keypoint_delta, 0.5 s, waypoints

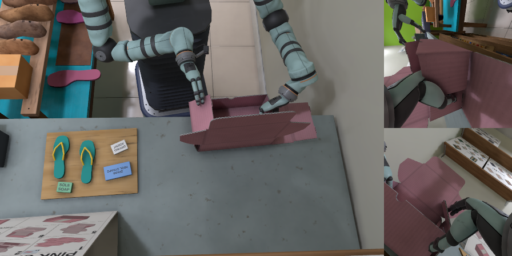R 56 883 425, 24 68 -70, 8 -73 -68, 73, tips 13 -4 105, 18 82 105, 4 82 105. L 292 947 349, 7 71 -70, 100 0 10, 0, tips 14 -33 104, 17 -43 105, 4 -43 105. Base. Camera 981, 3 94 34, 100 -4 0

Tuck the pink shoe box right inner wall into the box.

R512512502489475462493481497t500510500i500493501m500495500 L501503500499499499499499499t505474487i499520489m500507496
